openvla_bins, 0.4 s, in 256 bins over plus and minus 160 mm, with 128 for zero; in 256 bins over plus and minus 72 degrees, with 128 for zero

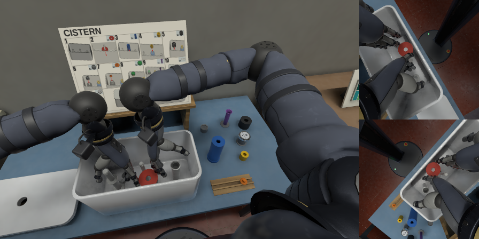R 5 105 465, 77 37 51, -59 73 36, 88, tips 14 34 127, 23 127 113, 1 147 108, -15 131 110, -35 120 90. L -212 170 457, -53 77 34, -81 -34 -47, 70, tips 15 -36 124, 28 -138 103, 4 -104 126, -13 -104 122, -28 -101 104. Base. Head -26 49. Camera 669, 0 -65 -76

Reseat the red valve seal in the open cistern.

127 113 115 123 130 126 246 128 128 128 128 128 128 133 131 125 128 128 128 128 129 128 127 115 116 123 131 125 195 128 128 128 125 126 126 128 128 128 128 128 128 128 128 128 128 128 128 128 128
